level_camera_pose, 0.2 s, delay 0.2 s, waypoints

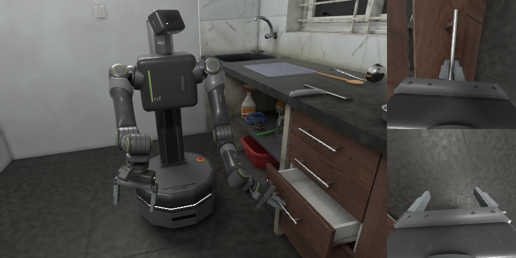R -223 536 649, -19 98 -11, -97 -17 15, 110. L 319 699 802, 82 56 -13, -57 81 -13, 12. Camera 1120, -2 40 92, 100 5 0
R444634412481598489403483515110 L580675450582556487443581487012

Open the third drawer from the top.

R444634412481598489402483514110 L557675446567572483426565483008
